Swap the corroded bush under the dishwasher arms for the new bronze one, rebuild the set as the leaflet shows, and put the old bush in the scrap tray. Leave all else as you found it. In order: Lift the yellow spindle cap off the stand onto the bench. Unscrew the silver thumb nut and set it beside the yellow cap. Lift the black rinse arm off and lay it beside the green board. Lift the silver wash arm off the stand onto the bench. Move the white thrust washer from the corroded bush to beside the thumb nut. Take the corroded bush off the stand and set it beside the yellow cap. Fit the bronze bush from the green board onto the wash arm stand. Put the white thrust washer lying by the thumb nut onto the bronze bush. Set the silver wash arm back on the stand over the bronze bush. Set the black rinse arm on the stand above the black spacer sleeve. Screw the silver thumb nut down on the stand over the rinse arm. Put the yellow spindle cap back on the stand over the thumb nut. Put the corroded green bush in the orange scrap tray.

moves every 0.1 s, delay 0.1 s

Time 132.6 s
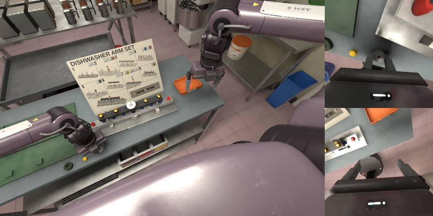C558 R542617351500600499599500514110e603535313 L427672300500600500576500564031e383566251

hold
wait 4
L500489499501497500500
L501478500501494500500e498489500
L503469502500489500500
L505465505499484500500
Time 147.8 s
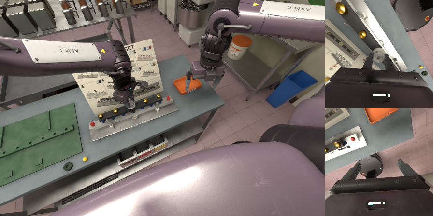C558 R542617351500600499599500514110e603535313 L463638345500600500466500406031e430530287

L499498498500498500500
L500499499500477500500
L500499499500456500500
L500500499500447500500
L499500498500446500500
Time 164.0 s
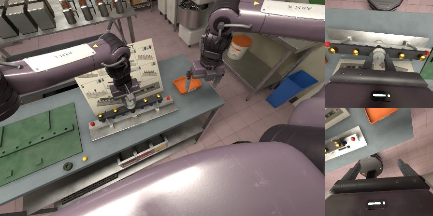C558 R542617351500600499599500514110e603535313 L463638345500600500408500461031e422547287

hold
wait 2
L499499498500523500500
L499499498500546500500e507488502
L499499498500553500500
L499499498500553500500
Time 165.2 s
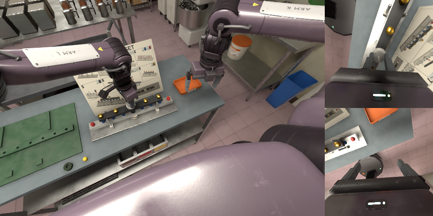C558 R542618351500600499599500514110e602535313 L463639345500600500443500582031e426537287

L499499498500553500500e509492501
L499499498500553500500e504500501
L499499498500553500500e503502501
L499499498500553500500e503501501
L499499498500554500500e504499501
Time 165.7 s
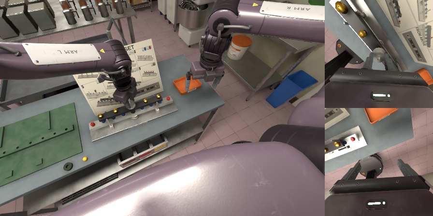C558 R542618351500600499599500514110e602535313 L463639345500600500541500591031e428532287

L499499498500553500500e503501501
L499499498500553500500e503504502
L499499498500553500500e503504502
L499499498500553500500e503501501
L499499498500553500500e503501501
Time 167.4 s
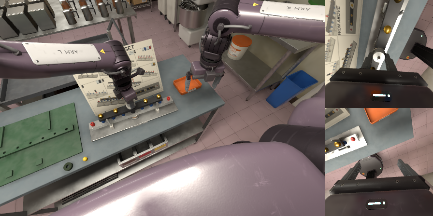C558 R542618351500600499599500514110e602535313 L463639345500600500558500418044e429532287

hold
L500493499
L500482498
L494477491
L483479479500499500500
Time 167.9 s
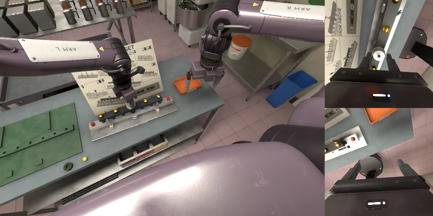C558 R542618351500600499599500514110e603535313 L463636344500600500556500417046e429529286

L471488469500498500490
L465499463500497500500
L462506459500497500500
L462508459500497500500
L463509459500496500500e458510473
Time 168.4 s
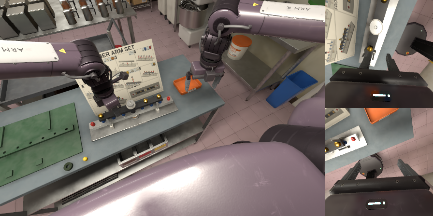C558 R542617351500600499599500514110e603535313 L448632328500600500559500420036e410522276

L464510459499497500500e456519470
L462512460499497500500e460519467
L462513460500497500500e465520464
L464516461500497500500e466526460
L465521462500497500500e472530461
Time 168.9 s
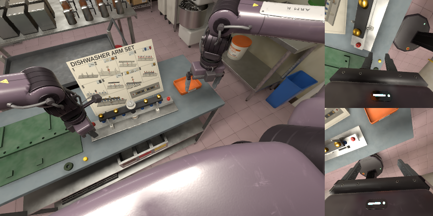C558 R542618351500600499599500514110e603535313 L428638306500600500564500424036e387530256

L468527466500498500500e477533462
L473535471500498501500e483536468
L481537478e492530483
L490531488500499500500e498517496
L497519496
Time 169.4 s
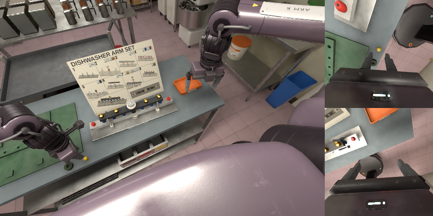C558 R542618352500600500599500514110e603535314 L412655290500600500568500426036e376547238

hold
L501500499
hold
hold
hold
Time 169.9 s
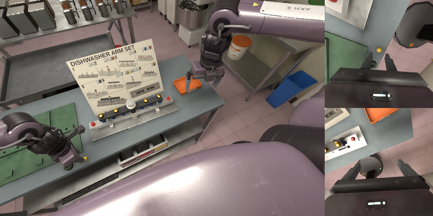C558 R542617351500600499599500514110e603535314 L411660289500600500568500427036e376549237

hold
L501500501
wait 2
L500499499
hold
L500500499
Re498499502 L500506498e501508502
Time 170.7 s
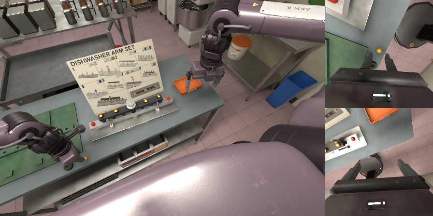C558 R542617351500600499599500514110e603535314 L411660289500600500568500427036e376549238

L500513498e500514500
L499519497e502515503
L499522498
L500519498
L500513498
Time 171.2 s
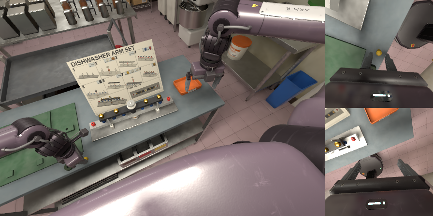C558 R542618352500600500599500514110e603535314 L411668289500600500568500427036e376556239

L500506499
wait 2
L500499499500500500464
hold
L500500500
hold
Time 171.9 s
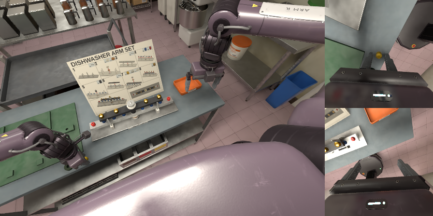C558 R542618351500600499599500514110e603535314 L411672288500600500568500427036e377557240

hold
hold
hold
hold
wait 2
L501488499
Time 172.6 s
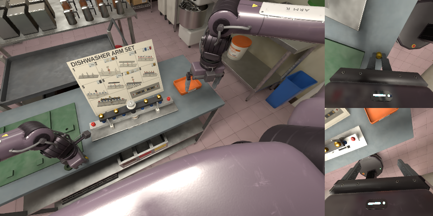C558 R542618351500600499599500514110e603535314 L411672289500600500568500427016e377557240

L502475501
L509464508
L516458516
L522459524
L527465530
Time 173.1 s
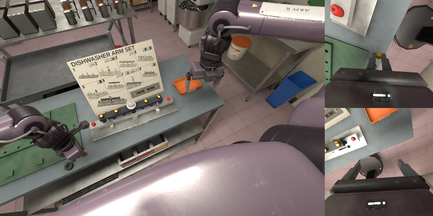C558 R542618352500600500599500514110e603535314 L416655294500600501568500427016e377552240

L531470533e519486540
L533474534
L534476535e527485541
L535479535e531482540
L534480535e534484537
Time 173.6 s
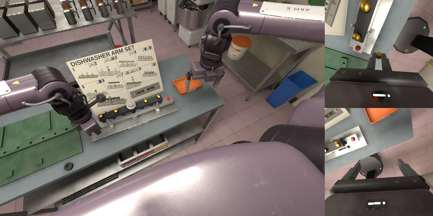C558 R542618351500600499599500514110e603535313 L434640313500600500568500427016e387544260

L534481536e537483534
L534481536e540486532
L534481537e541491529
L534483536e543494526
L533487534e547492523
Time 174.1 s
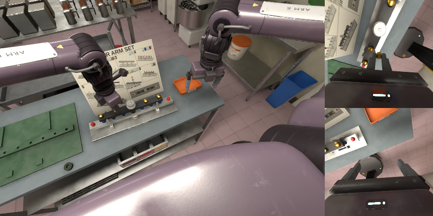C558 R542618351500600499599500514110e603535313 L453630334500600500568500427016e407535278

L525500525e540498518
L515511516
L506515506
L500513500
L499507498
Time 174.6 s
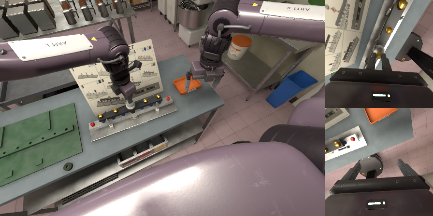C558 R542618351500600499599500514110e602535313 L463632345500600500568500427016e423535286

hold
hold
hold
L499502497
L498501497
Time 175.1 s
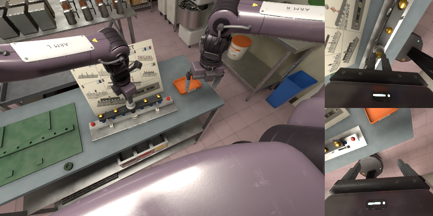C558 R542618351500600499599500514110e602535314 L463633345500600500568500427016e424536287

L498500496
hold
L499502496
L500503498
hold
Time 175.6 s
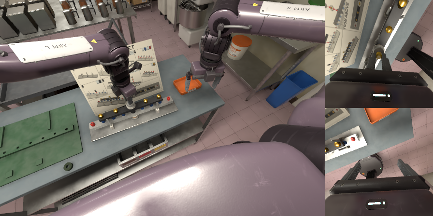C558 R542618351500600499599500514110e603535313 L463633344500600500568500427016e423536286

hold
hold
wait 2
L498499497
hold
hold
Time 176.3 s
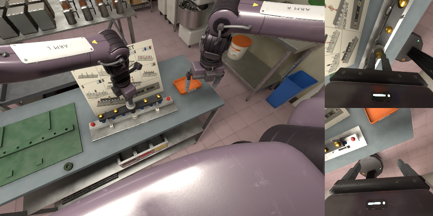C558 R542618351500600499599500514110e603535313 L463634344500600500568500427016e423536286

L499502498
L499504498
L499506498
L499506498
L499509498
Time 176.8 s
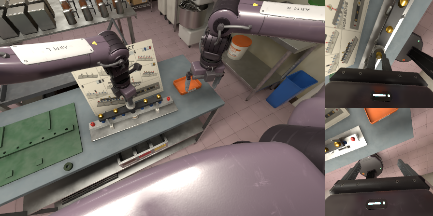C558 R542618351500600500599500514110e602535313 L462635344500600500568500427016e423537287

L499510498
L499511498
hold
L499508498
L499504498
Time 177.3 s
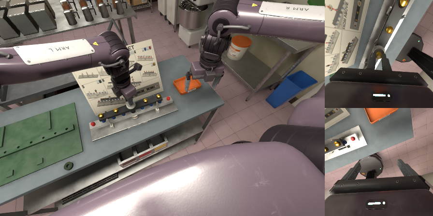C558 R542618352500600500599500514110e602535315 L462635346500600501568500427016e423538288

L499501498
L499498498
hold
hold
L499498498500500500520
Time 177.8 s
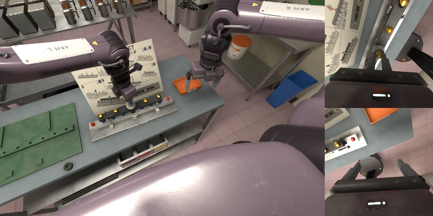C558 R542618351500600499599500514110e603535313 L463635344500600500568500426016e423537286

hold
hold
hold
L499498498
hold
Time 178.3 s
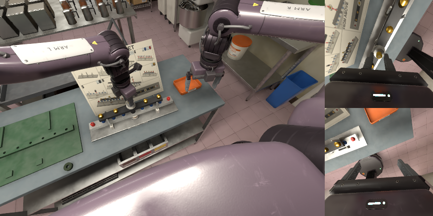C558 R542618351500600499599500514110e603535313 L463634344500600500568500427037e423537286

L500494498
L500484498500499500500
L494480493501496500500
L484485483503491499500
L473494474504487499516
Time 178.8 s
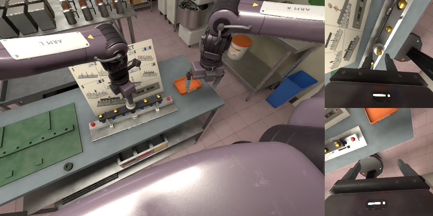C558 R542618351500600499599500514110e602535313 L462629343500600501570500428036e421534285

L466503468505485498500
L464510465506483498500
L465512465505483499500
L466513465505483499500
L465513466506483499500
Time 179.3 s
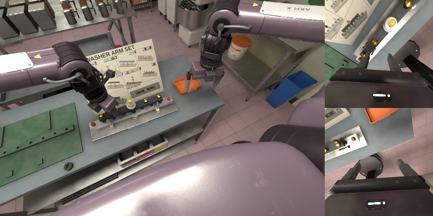C558 R542618351500600499599500514110e603535313 L445631327501599511588504452052e397535269

L464513465505483498500e469507459
L463513465505483498500
L463513465506483499500
L463514465505483499500
L464514465505483499500
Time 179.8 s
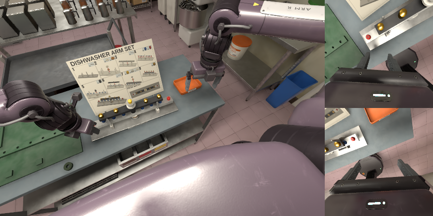C558 R542617351500600499599500514110e603535313 L425638308498598522599505484052e379540244

L465514465505483499500
L466516466506483499500
L466518468506483499500
L467522470506484499500
L470528473505484499500
